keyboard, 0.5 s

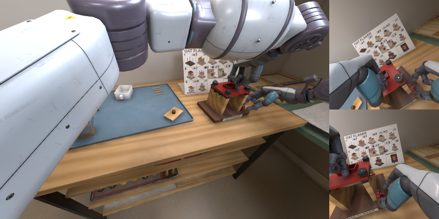R 439 341 467, -67 74 8, 15 4 99, 17, tips 21 32 154, 23 84 155, 8 55 93. L 338 236 466, 1 100 1, 23 0 -97, 0, tips 30 -55 100, 26 -58 153, 8 -54 93. Camera 400, 0 62 78, 100 0 0

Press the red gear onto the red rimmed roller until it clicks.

R> z14 thumb 0 -7 0 index -1 7 -1
